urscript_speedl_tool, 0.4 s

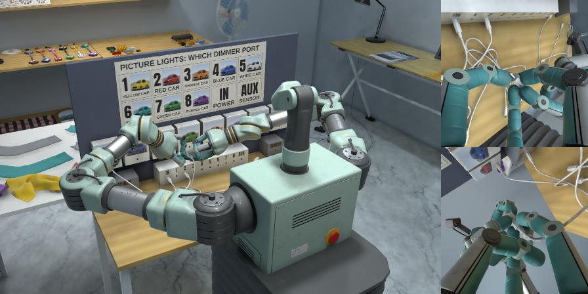R -116 732 1331, -93 34 -14, 31 50 -81, 20, tips 0 28 103, 11 5 149, -14 6 150. L -134 743 1329, 45 71 55, 44 -71 55, 13, tips 0 16 132, 12 -6 132, -11 -7 132. Base. Camera 924, 0 47 88, 100 0 0

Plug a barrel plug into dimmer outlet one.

speedl(in_tool([0.000, 0.000, 0.000, 0.00, 0.00, 0.00]), a=5) # right
rq_move(246) # right
set_thumb([0.000, 0.000, 0.000]) # right
set_index([0.000, 0.000, 0.000]) # right
set_middle([0.000, 0.000, 0.000]) # right
speedl(in_tool([0.000, 0.000, 0.000, 0.00, 0.00, 0.00]), a=5) # left
rq_move(235) # left
set_thumb([0.000, 0.010, 0.004]) # left
set_index([0.004, -0.004, 0.004]) # left
set_middle([-0.005, -0.008, 0.004]) # left
set_base([0.000, 0.000, 0.000])
